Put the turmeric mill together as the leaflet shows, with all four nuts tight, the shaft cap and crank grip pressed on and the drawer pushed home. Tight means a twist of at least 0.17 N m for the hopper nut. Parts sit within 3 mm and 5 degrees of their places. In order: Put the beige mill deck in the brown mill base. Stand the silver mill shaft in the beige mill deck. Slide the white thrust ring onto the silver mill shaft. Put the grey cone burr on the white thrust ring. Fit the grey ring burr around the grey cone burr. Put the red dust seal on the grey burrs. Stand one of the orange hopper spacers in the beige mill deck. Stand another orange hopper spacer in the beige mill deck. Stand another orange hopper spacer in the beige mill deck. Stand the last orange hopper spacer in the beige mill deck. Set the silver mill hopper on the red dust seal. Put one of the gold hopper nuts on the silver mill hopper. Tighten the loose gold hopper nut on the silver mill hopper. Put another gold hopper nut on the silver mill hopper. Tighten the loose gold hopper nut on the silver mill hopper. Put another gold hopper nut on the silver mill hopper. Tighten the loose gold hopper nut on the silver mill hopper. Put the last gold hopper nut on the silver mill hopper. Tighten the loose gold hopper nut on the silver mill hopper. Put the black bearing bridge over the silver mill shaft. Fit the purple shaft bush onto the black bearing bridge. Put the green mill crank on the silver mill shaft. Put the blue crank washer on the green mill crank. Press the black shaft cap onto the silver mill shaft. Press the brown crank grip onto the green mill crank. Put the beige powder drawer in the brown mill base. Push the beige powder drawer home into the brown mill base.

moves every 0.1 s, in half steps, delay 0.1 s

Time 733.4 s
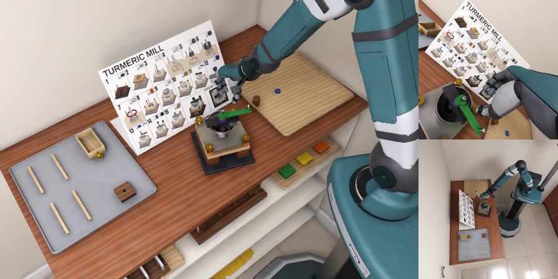C551 R512703457500600500440500580036t515521625i524573625m506573625e563578396

Rt500497500i499503501m500497499
Rt500489501i498513502m499485490
Rt500478501i496523501m499476474
Rt500474500i495527498m500474459
Rt500476497i494519497m501486461
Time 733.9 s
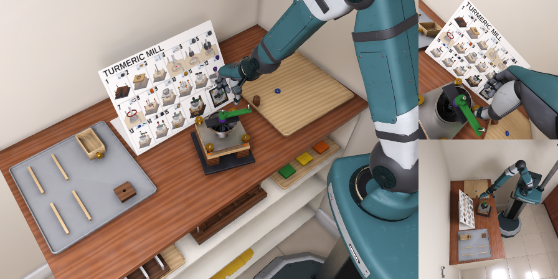C551 R512703457500600500440500580049t515507626i522590628m504553608e563578396

Ri495511497
Rm500499490
Rm500499496
hold
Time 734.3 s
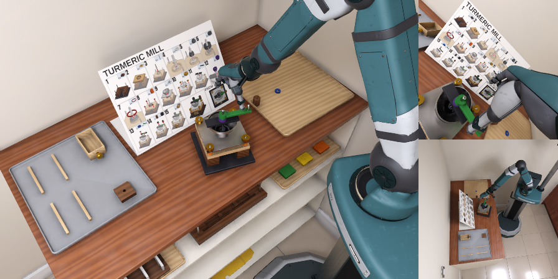C551 R512703457500600500440500580071t515488623i516605624m506544576e563578396

Rm500500499
R501502502t500501501i499500500
R506502508500502500500
R515504517500504500500t500504501i499497501
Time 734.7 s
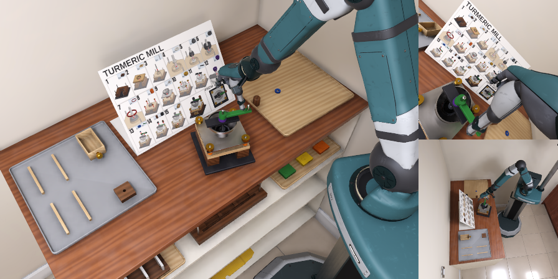C551 R513703458500600500440500580071t515488623i515605624m506543575e563578396

R525506528500508500500i500497501
R535508539500512500500t500507501i500495501
R543508550500514500500i500495501
R550510560500516500500t500507500i500493500
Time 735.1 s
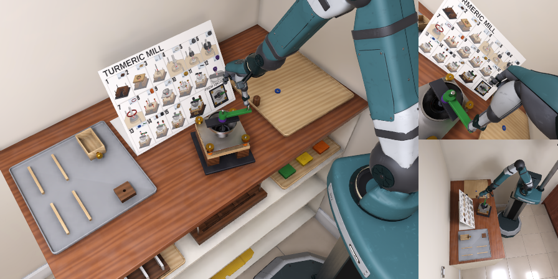C551 R519704465500600500447500585061t515495624i515599625m506543575e565580400

R557514566500518500500t500505500
R559518569502518499500t500507499i500490496
R559526565502516499500i500495499
R556534564502516499500t500506496i500493494
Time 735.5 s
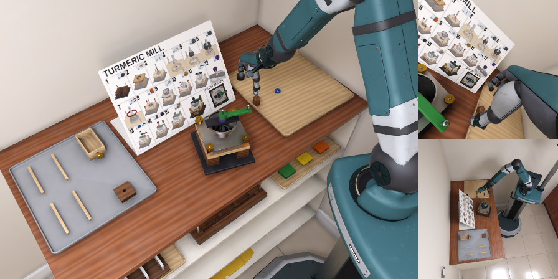C551 R531709479500600500458500591048t515503624i515589623m506543575e568584408

R554542560500514500500t500506493i500495492
R552548555500514500500
R549554554502512499500t500503494i500496492
R546556553503512501500t500505491i500496493
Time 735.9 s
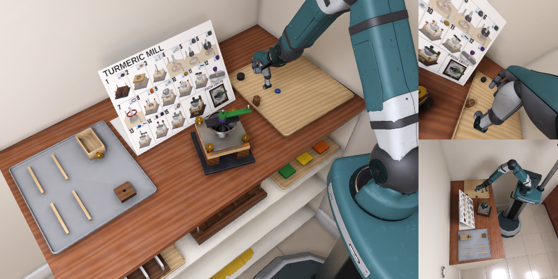C551 R541719491500600499467501595039t515509617i515583615m506543575e570593419

R548556552502512499500t500506491i501496492
R548556552500512500500t500505492i501496495
R548556552502512499500t501505496i501496498
R546556548502510499500t501505498i501495500
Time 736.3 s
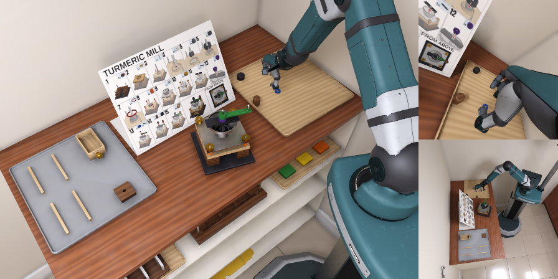C551 R550731502500600499476501597030t516515607i516577607m506543575e573604429

R543556546502510499500t501505499
R537554540502508499500t500505499i500496500
R531550531502506499500t500501500i500499500
R522544522502504499500t500502499i500497499m500500497
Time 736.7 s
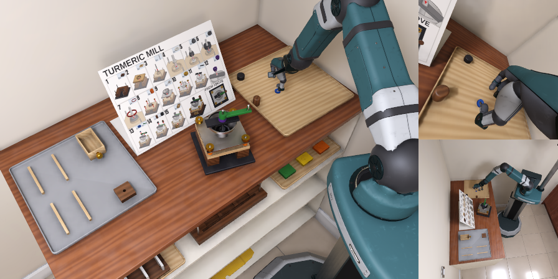C551 R558743511500600500481500598022t516521606i517573608m506543575e576616436

R517538516500504500500t500501500i500499500m501500500
R512530512t500501500i500497500m500500499
R508520507503502501500i500499500m500500501
R504512504t500501500i500498500
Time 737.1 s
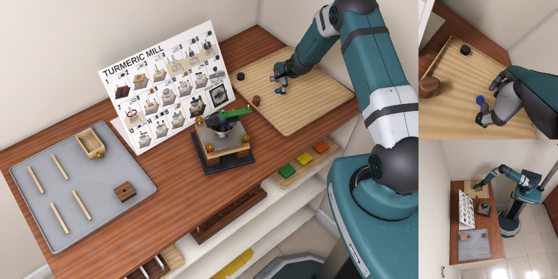C551 R561749514500600500483500599020t516522606i517570607m506543574e577622439

R503506501i500501500
Rt501501500
Ri500501500
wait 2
R499506498497500499500
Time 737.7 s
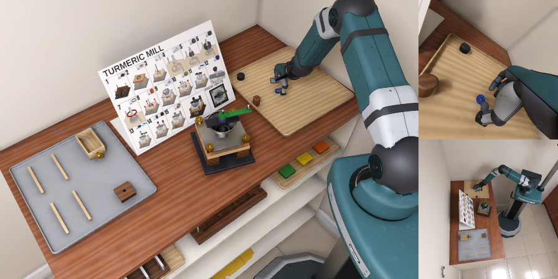C551 R561750514500600501484499599019t517523606i517571607m506543574e577623439

R499510498
R499512498
R500512500
R500512500
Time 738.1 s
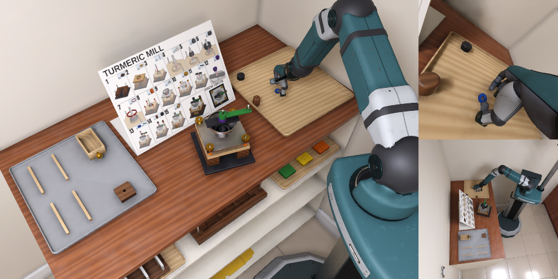C551 R561752513500600499484501599019t517523606i517571607m506543574e577625440

R500510500
R499510498
R499508498
hold
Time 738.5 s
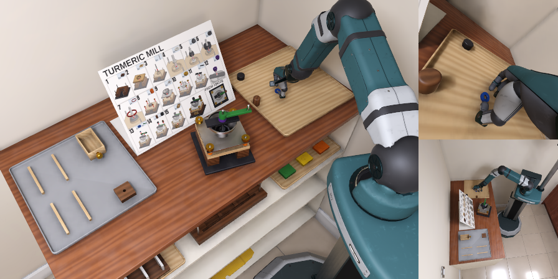C551 R561755513500600499484501599019t517523606i517571607m506543574e577627440

hold
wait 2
R500502500
hold
R502504499
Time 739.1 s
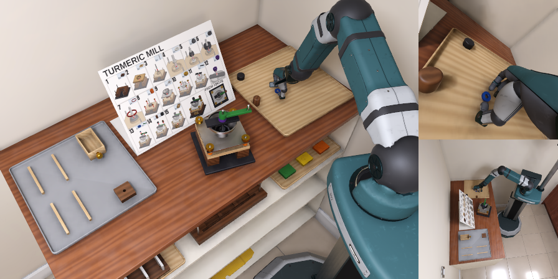C551 R561755513500600499484501599019t517523606i517571607m506543574e577627440

hold
R500502500
R500502500
hold
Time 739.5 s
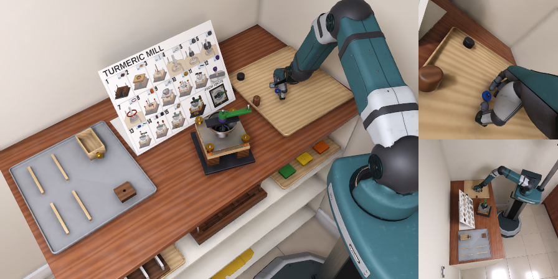C551 R561756513500600499484501599019t517523606i517571607m506543574e577628440

R500502500
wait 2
Rt500502500i500498500
Rt500505500i500495500
hold
Ri500496500
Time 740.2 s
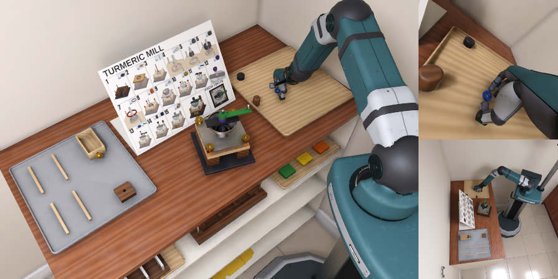C551 R561756513500600499484501599014t517526606i517567607m506543574e577628440

Rt500502500i500496500
Ri500496501
Rt500497500i501496501
Ri501495500
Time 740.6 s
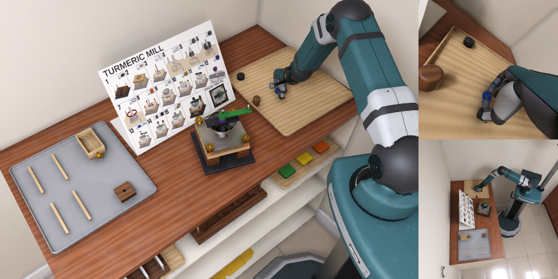C551 R561756513500600500484500599010t517528606i518563608m506543574e577628440

Ri501495500
Ri500495500
Rt500499500i500495500
Ri500495500
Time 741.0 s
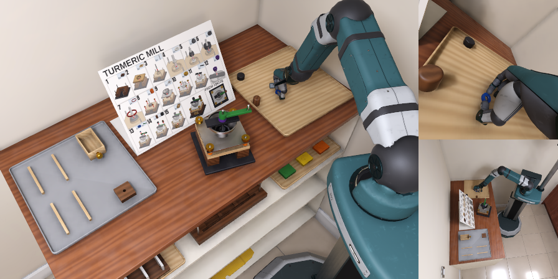C551 R561756513500600500484500599011t517525606i518558608m506543574e577628440

Rt500501500i500499500
Rt500504499i500499499m500500499
Rt500505499i500498498m500500497
R500502500t500505499
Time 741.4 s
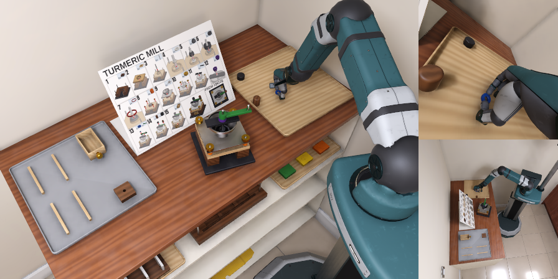C551 R561756513500600499484501599009t517527606i518558608m506543573e577628440

Rt500503499i501496498m500500497
Ri501495498m500500497
Rm500500497
hold
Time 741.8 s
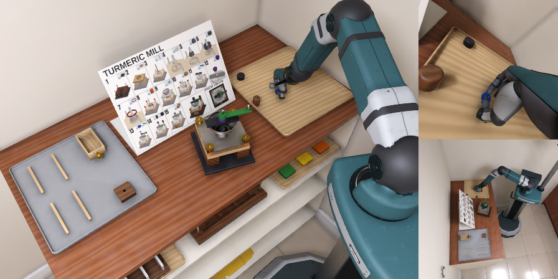C551 R561756513500600499484501599008t518528607i518559608m506543569e577628440

Rm500500497
hold
hold
R500494500m500501498
R500486500
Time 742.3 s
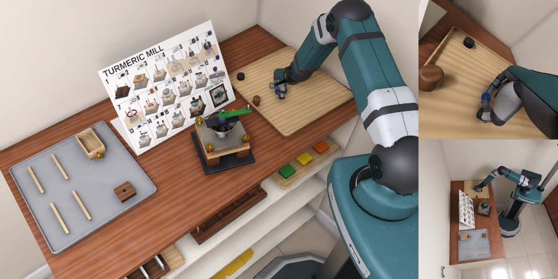C551 R561755513500600499484501599008t518528607i518559609m506544566e577627440

R498482501
R500482500
R500482500
R501482502
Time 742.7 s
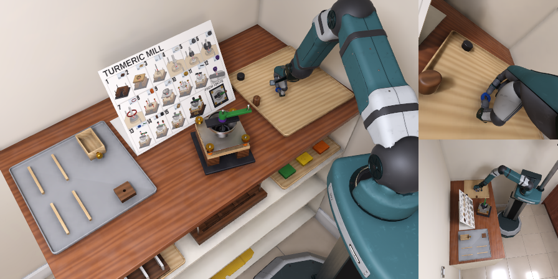C551 R561752513500600500484501599009t518528607i518559609m506544565e577624439

R498488501
hold
hold
hold
R500494500
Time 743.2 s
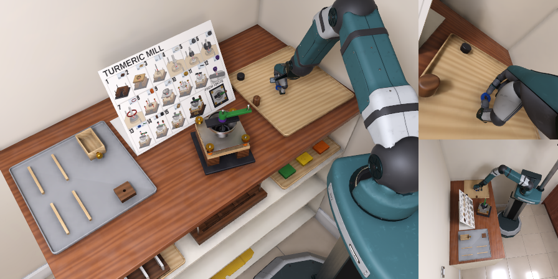C551 R561750513500600499483501599009t518528607i518559609m506544565e577623439

R499486498
R498476496
R495466494500498500500
R492456488
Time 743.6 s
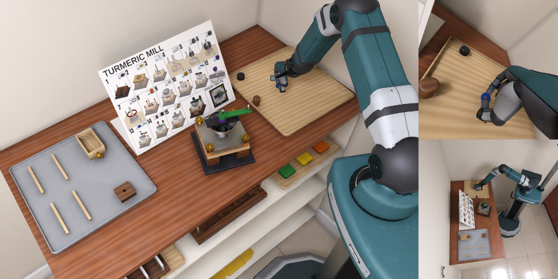C551 R560745513500600500483500599009t518528607i518559609m506544565e577619437

R488450484
R477444476499498503500
R467442465499496503500
R462442459499496503500
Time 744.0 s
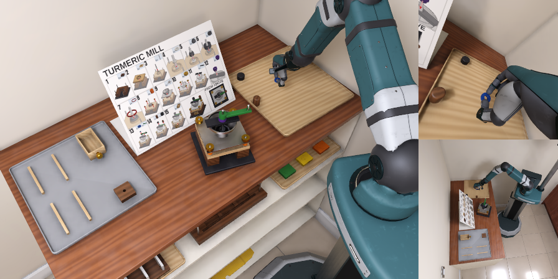C551 R556734508499600500481500598009t518528607i518559609m506544565e575608432

R460444455497496504500
R460444455496496502500
R458446456496494502500
R458446456496496502500
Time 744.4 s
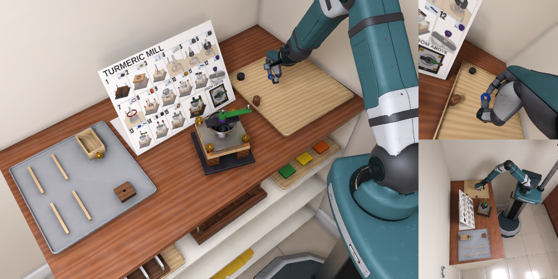C551 R548722498497600498478501597009t518528607i518559609m506544565e573597423

R457446454497496504500
R455452451496492502500
R451462446496490502500t498501499i501494497
R448474441498488501500
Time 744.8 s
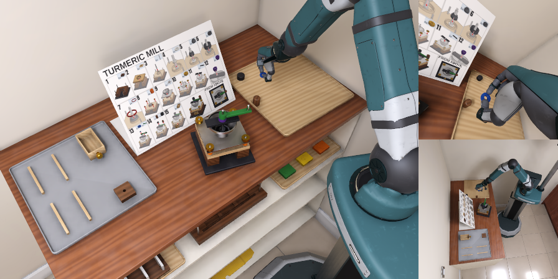C551 R539712488495600496473502596009t518528607i518559609m506544565e570588414

R447482439500486500500
R447484437500484500500
R447484437498484501500
R448486434498484501500
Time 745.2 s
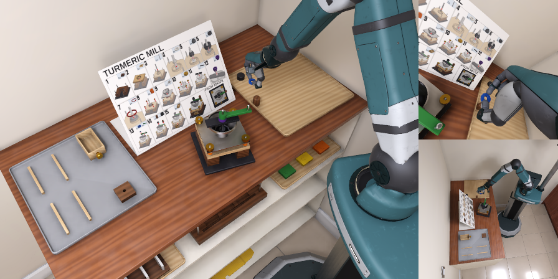C551 R528708475496600496462502593009t517527607i518558608m506544565e567583406

R446486435498484501500
R447490437500484500500
R450496440500484500500
R453500445500484500500
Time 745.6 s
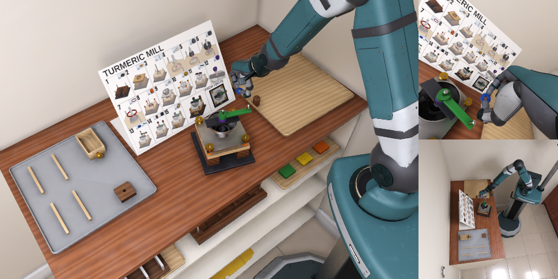C551 R518706462496600496451502587009t517527607i518558608m506544565e564580400

R456504452498486501500
R463508460498490501500
R468510467498490501500
R476512474500492500500
